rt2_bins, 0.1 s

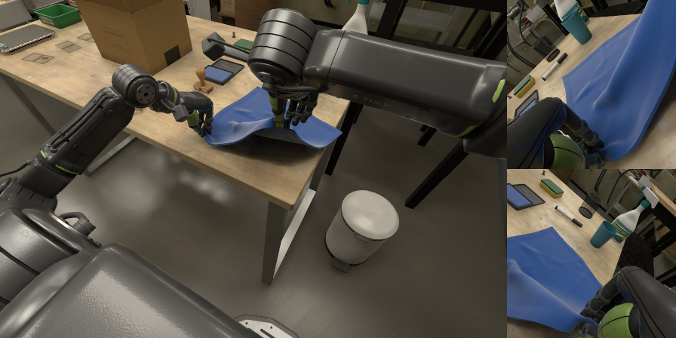R 455 184 1028, 6 4 -100, 99 11 6, 1, tips 14 35 125, 20 51 126, 3 50 126, -13 47 121, -27 49 109. L 455 400 899, 10 -2 -100, -97 21 -10, 1, tips 14 -36 125, 21 -52 126, 3 -52 126, -13 -47 122, -28 -49 110. Camera 88 41 1343, 55 31 -78, 50 -87 0

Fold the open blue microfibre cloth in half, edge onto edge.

0 128 128 128 128 128 128 255 128 128 128 128 128 128 128 128 128 128 128 128 128 128 128 128 129 131 128 128 128 255 128 128 128 128 128 128 128 128 128 128 128 128 128 128 128
